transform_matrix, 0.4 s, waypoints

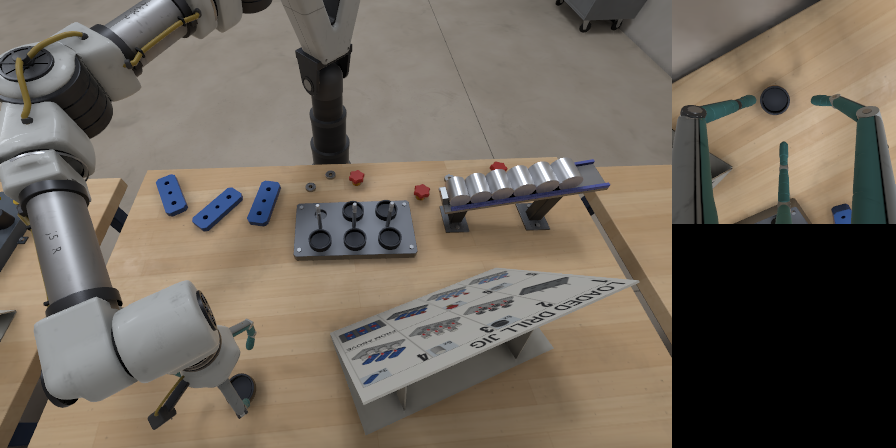R 455 -657 72, -4 -9 -99, -99 15 3, 94, tips 0 -54 200, 46 26 200, -46 26 200. Base. Camera 651 -556 679, -41 36 -84, 69 73 -3
matrix: -0.148 -0.988 -0.044 0.455 -0.984 0.151 -0.094 -0.657 0.100 0.029 -0.995 0.072; gripper: 0.094; thumb: 0.000 -0.054 0.200; index: 0.046 0.026 0.200; middle: -0.046 0.026 0.200
base: 0.000 0.000 0.000

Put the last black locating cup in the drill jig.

matrix: 0.290 -0.957 -0.005 0.470 -0.957 -0.290 -0.008 -0.667 0.006 0.007 -1.000 0.066; gripper: 0.101; thumb: 0.000 -0.057 0.200; index: 0.049 0.028 0.200; middle: -0.050 0.028 0.200
